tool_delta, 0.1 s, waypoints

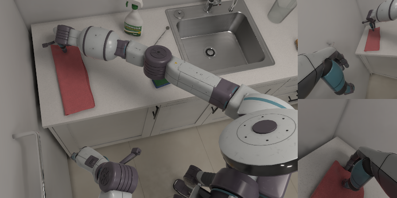R -339 1276 881, 0 100 -1, -35 1 94, 34, tips 21 29 154, 29 82 155, 6 85 154. L -94 994 189, 1 100 0, 86 -1 -51, 60, tips 21 -18 153, 30 -98 155, 5 -98 154. Camera 1300, 9 91 41, 100 -10 0

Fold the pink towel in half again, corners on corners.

R499502505499500502487t501506499i501492500m500494500 L501499501500500501501t500499500i500500500m500500500
